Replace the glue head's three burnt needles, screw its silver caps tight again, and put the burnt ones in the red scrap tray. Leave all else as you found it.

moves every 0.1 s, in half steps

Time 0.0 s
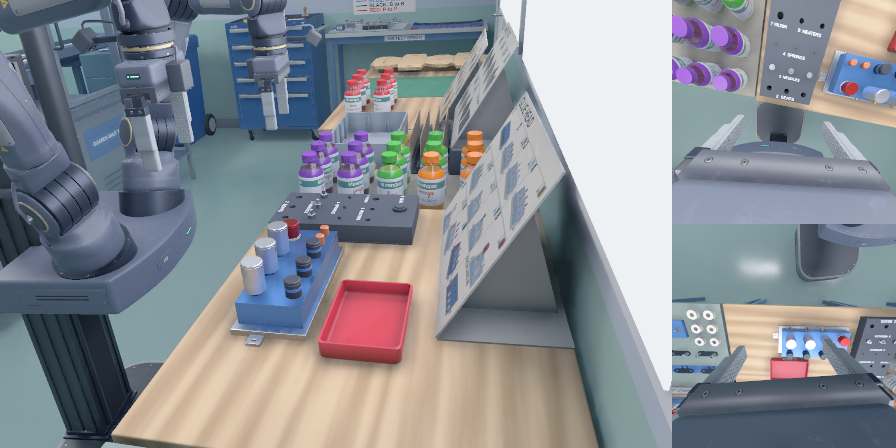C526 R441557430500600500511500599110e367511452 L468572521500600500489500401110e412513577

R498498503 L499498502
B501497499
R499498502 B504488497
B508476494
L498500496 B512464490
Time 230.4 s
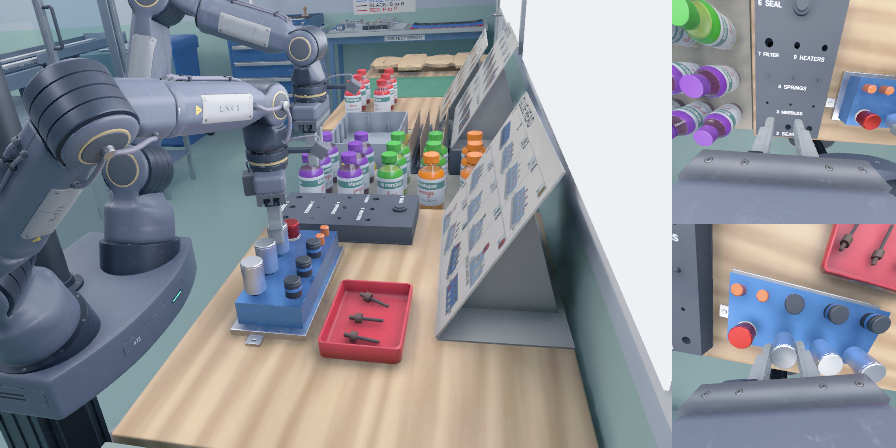C526 R469608462500600500498500400032e431533396 L485595519500600500477500403028e413512539

R498500499501616498500
R498500499500616500500
R498500499500616500500
R497500498500614500500
R497500498500614500500
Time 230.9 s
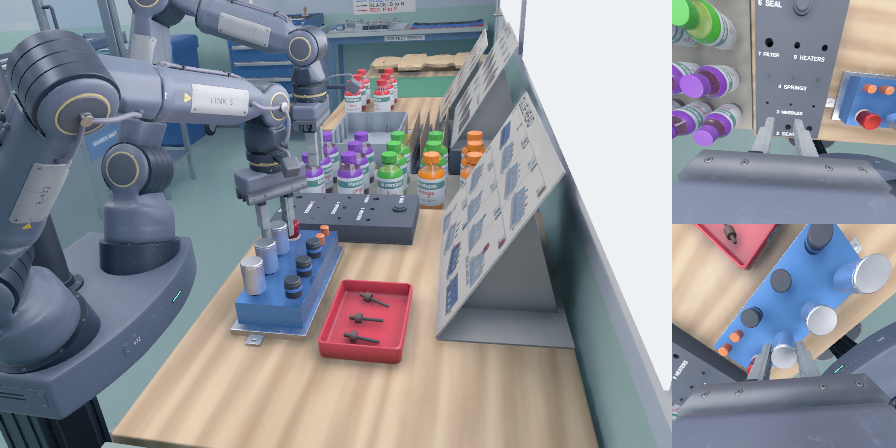C526 R469608462500600500413500452032e425526401 L485595520500600500477500403028e413512539

R497500498500614500500
R497500498498614499500
R497500498498614499500e485486519
R497500498500614500500
R497500498500614500500
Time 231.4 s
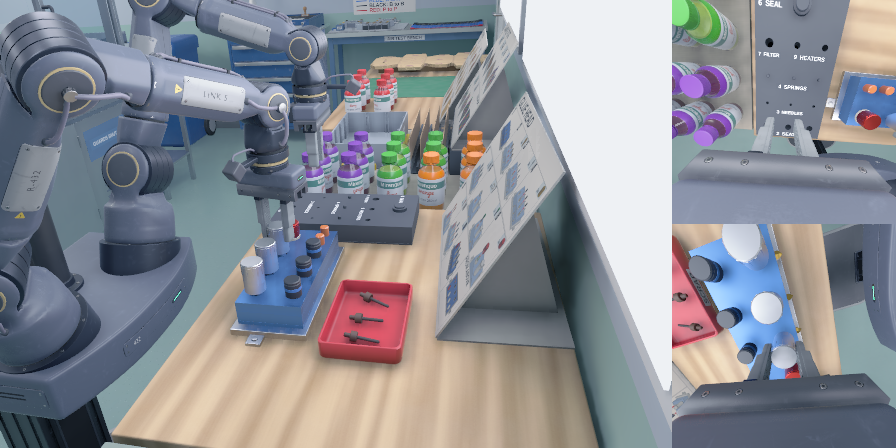C526 R469608462500600500414500551032e420522407 L485595520500600500477500403028e413512539

R497500498498614499500
R497500498500614500500
R497500498500616500500
R497500498500614500500
R497500498500616500500
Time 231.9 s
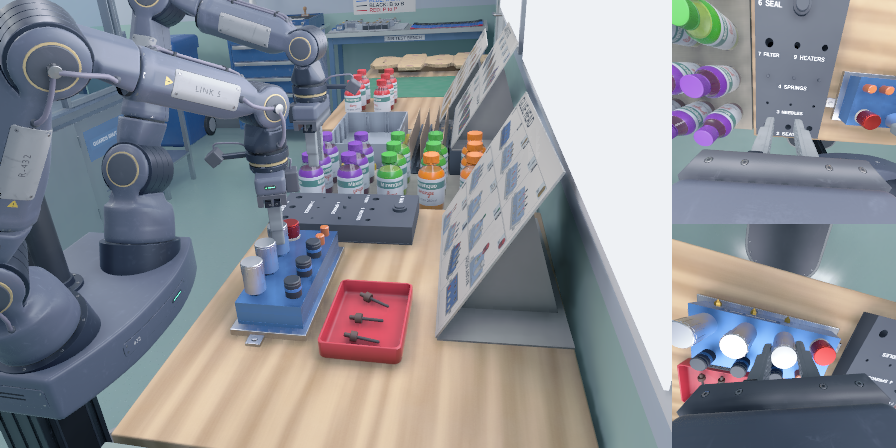C526 R469608462500600501500499600032e416518413 L485595520500600500477500403028e413512539

R497500498499618502500
R496500499499616502500
R496500499500616500500
R497500498500614500500
R497500498499614502500
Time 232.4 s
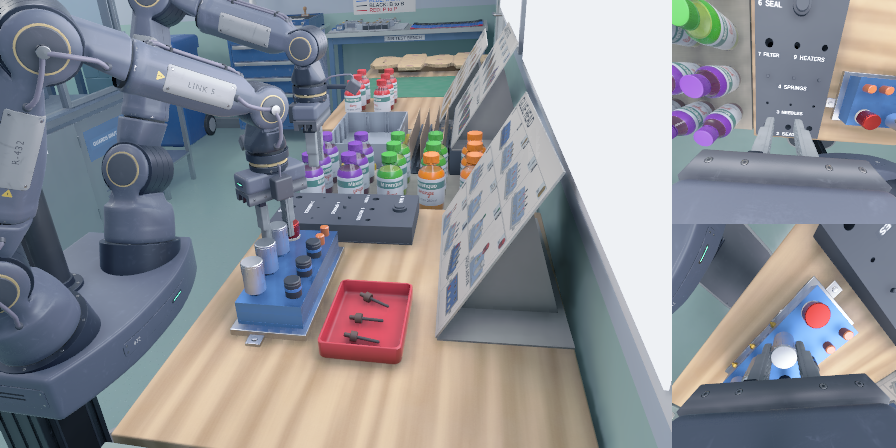C526 R469608462500600501586499550032e411516421 L485595520500600500477500403028e413512539

R497500498499614502500
R497500498499610502500
R497500498499600502500
R497500498499584502500
R497500498499568502500
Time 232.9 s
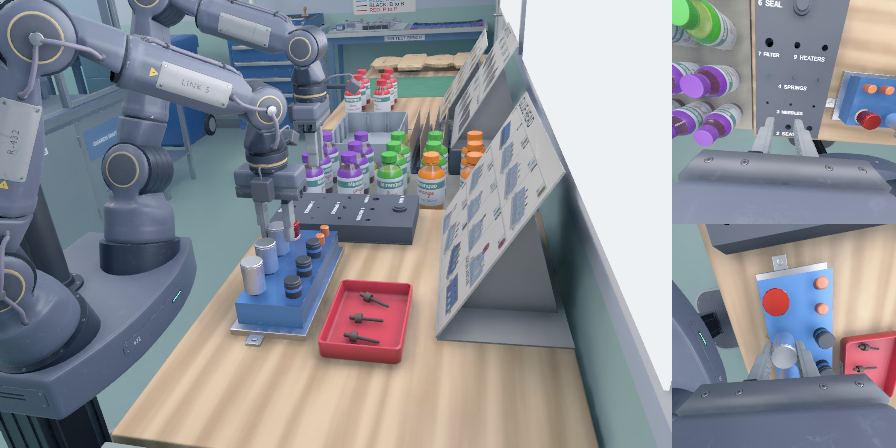C526 R469608462501600500594500466032e407514429 L485595520500600500477500403028e413512539

R497500498499554502500
R497500498500538500500
R497498498500522500500
hold
hold
R497500500502504501515
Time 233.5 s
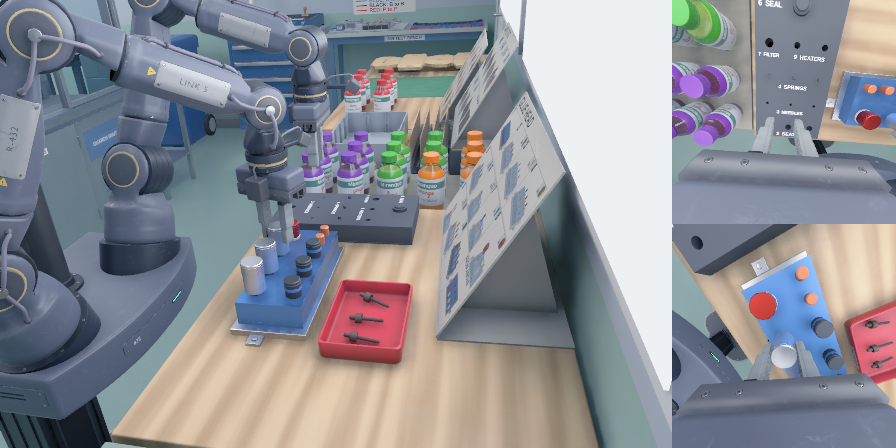C526 R469608462501600500584499446032e405514431 L485595520500600500477500403028e413512539

hold
hold
hold
R498498499
hold
R498496499
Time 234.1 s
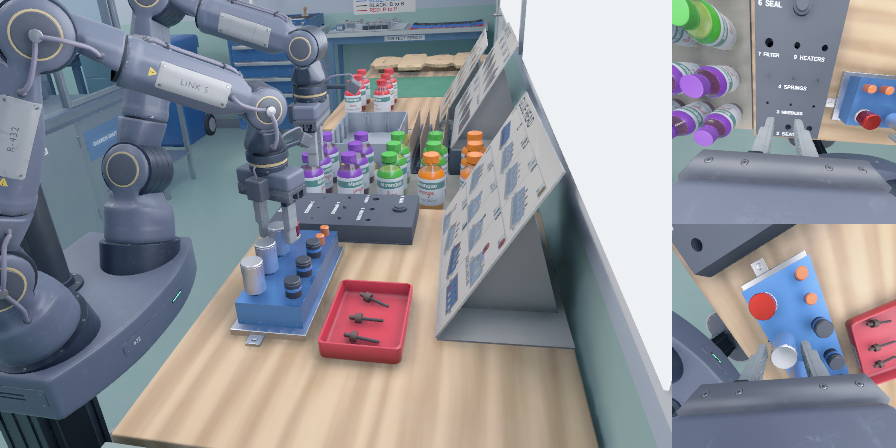C526 R469608462500600500583500445047e406514431 L485595520500600500477500403028e413512539

R498480499
R497462498
R497438498e485490483
R497426495500500500503e483490479
R491422483
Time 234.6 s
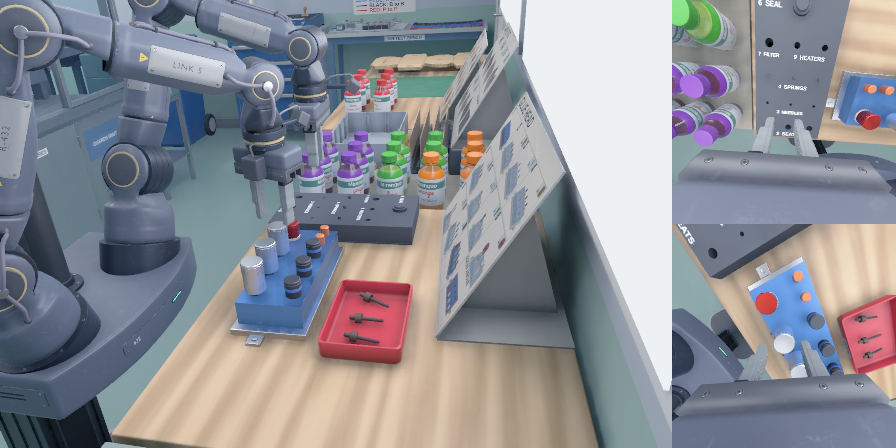C526 R469597461500600500583500445047e403512428 L485595520500600500477500403028e413512539

R482432465500500500507
R472448445
R467464433499500502504
R465476431
R469480437
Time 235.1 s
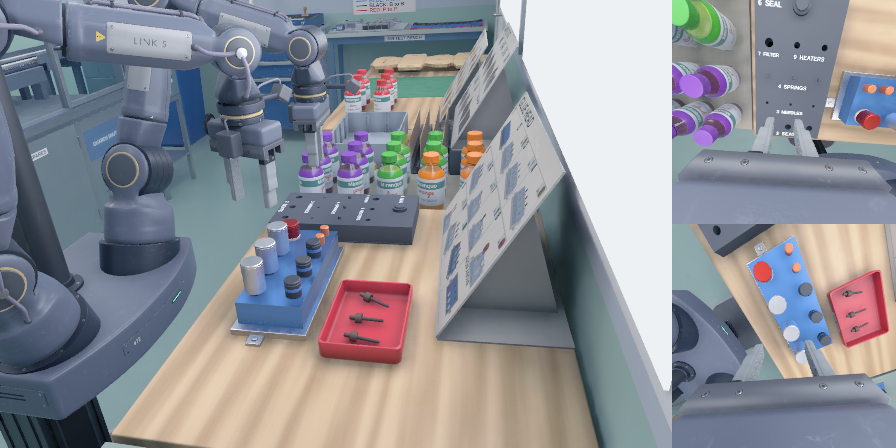C526 R463585448500600500583500445058e393508417 L485595519500600500477500403028e413512539

R476486453
R484492472
R491494485
hold
hold
